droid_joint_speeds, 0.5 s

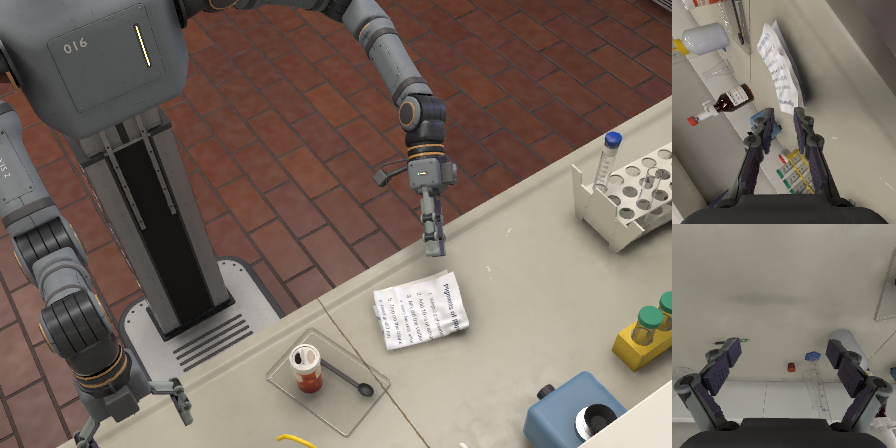R joints 44 0 82 0 -111 0, 642 -216 1066, 27 0 -96, 0 100 0, 106. L joints -15 59 104 86 -31 35, 544 337 973, 72 -41 -55, -28 55 -78, 26. Torso joints 789. Camera 1173 -160 2029, -56 28 -78, 53 84 -8

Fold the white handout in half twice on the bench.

[0.00, 0.00, 0.00, 0.00, 0.00, 0.00, 0.00, -0.06, -0.31, -0.23, 0.83, 0.17, -1.03, 0.75, 0.000]
